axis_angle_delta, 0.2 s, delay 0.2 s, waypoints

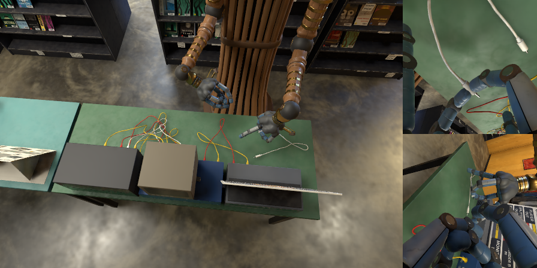R 419 -110 964, 31 86 -40, 87 -9 49, 0, tips 0 16 154, 17 0 179, 0 -24 111, -17 0 178. L 525 77 870, -6 -27 -96, 91 38 -17, 5, tips 0 13 161, 128 0 172, -1 -12 161, -115 0 177. Base. Camera 1105 -147 2061, -41 -7 -91, -11 99 -3

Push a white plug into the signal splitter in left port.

right position: 0.9 2.8 -1.2; rotation: -0.99 -0.06 -0.14 0.8; thumb: 0.0 0.3 -0.4; index: 0.0 0.1 0.0; middle: 0.0 -0.2 0.2; ring: -0.1 0.2 0.0
left position: -0.7 0.0 0.4; rotation: -0.43 0.21 0.88 15.2; gripper: 0.0; thumb: 0.0 -0.6 -0.4; index: 0.2 0.0 -0.1; middle: 0.1 0.8 -0.6; ring: 0.0 0.0 0.0
base: 0.0 0.0 0.0
